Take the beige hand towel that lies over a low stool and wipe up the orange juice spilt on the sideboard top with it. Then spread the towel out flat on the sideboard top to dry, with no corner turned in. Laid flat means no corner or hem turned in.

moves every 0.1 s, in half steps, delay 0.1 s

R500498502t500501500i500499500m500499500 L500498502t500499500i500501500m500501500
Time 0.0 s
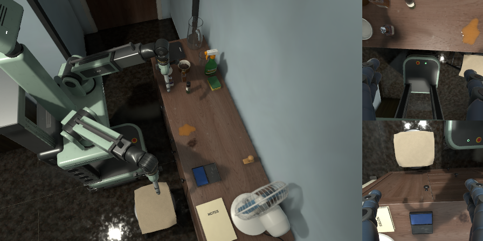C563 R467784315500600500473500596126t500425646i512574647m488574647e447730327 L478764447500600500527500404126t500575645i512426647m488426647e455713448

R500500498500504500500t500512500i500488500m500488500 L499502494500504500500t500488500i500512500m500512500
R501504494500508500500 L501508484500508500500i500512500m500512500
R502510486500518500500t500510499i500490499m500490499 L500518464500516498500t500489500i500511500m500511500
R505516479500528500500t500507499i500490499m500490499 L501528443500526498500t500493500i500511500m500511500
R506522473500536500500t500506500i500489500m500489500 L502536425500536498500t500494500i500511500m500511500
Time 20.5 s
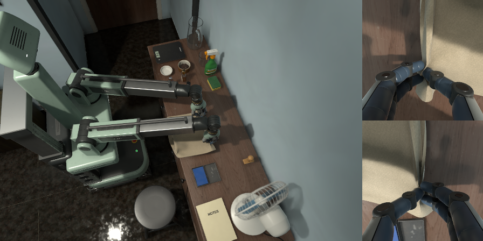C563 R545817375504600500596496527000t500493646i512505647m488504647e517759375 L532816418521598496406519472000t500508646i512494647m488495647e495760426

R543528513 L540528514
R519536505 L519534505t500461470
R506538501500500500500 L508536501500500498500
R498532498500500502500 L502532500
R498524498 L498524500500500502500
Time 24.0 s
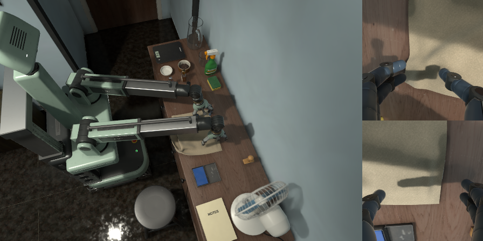C563 R548819376505600500596495528119t500432646i512567647m488567647e520762376 L535818419527596495407525472050t500534646i512467646m488467646e494763427

R486488514500468502500 L474410524
R483488518500462502500 L464394533
R481486519500458500500 L455392542502500502500
R481488519498454500500 L441408555501500504500
R481486519498454502500 L427430565503500509500
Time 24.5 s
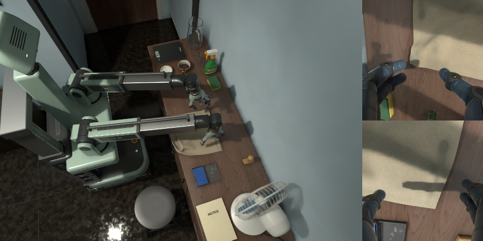C563 R544817379504600501584496554119t500432646i512567647m488567647e517760378 L527797427526596495407524472050t500534646i512467646m488467646e487745434

R481486519498454502500 L413454577502500512500
R481486519500454502500 L405470586502500514500
R481486519500454502500 L401478590501500516500
R481488519500454502500 L400480594503500517500
R481492519500454502500 L400480594503500517500
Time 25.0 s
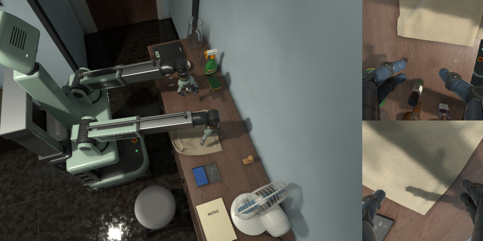C563 R540815383503600501561497579119t500432646i512567647m488567647e514758381 L508790445517598496405515473050t500534646i512467646m488467646e474738448

R481498517500454500500 L399482591503500517500
R481506517500454500500 L399482591503500517500
R481514517498454500500 L399482591504500515500
R481520519498454502500 L403482588504500513500
R481522519498454502500 L410482583504500511500
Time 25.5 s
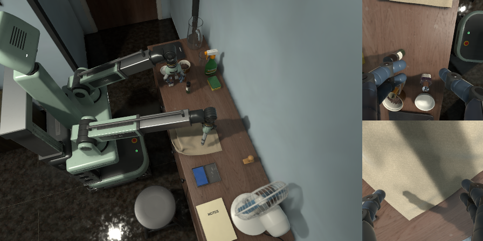C563 R536816387502600501532498595119t500432646i512567647m488567647e511759384 L486786464507600499404506473050t500534646i512467646m488467646e459736463

R481522519500454502500 L429486566503500509500
R481522519500454502500 L448490547
R481522519500454502500 L470494526501500504500
R481522519500456502500
R481522517500456502500
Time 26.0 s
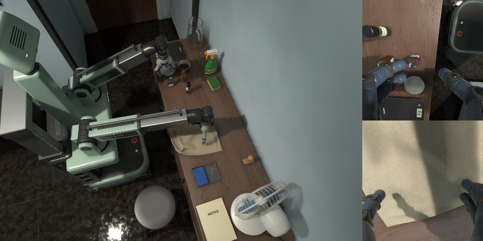C563 R532821391500600501498499600119t500432646i512567647m488567647e508764388 L476785474503600500404503473050t500534646i512467646m488467646e452734470

R481522517500458500500
R486524514500464500500
R488526510498472500500
R493528507498482500500
R495526503
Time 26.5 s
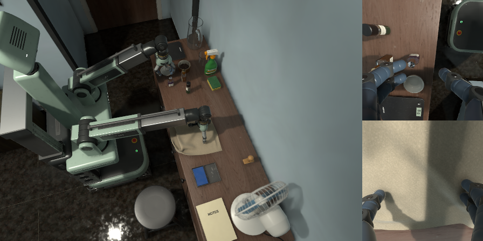C563 R530827394500600500474500597119t500432646i512567647m488567647e505768390 L476785474502600500404502473050t500534646i512467646m488467646e452734470

R498522502
R498518502
hold
Ri500499500
R498514502
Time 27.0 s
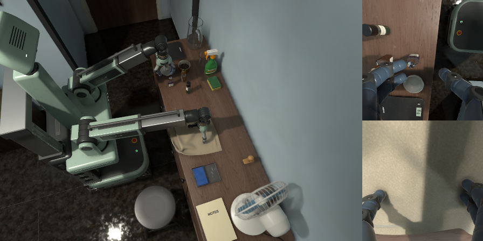C563 R530828394500600502473498596119t500431646i512568646m488568646e505770390 L476785474503600500404503473050t500534646i512467646m488467646e452734470

hold
hold
R492514499
R484512498m500499501
R471512493i500499501m500499501
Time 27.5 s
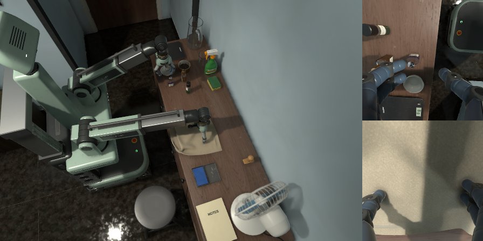C563 R529828394500600502473498596120t500431646i512568646m488568646e505770390 L476785474502600500404503473050t500534646i512467646m488467646e452734470

R459510490
R448510484t500501500
R442510481496498501500i500496502m500496502
R438508480i500495502
R436508480i500494502m500494502
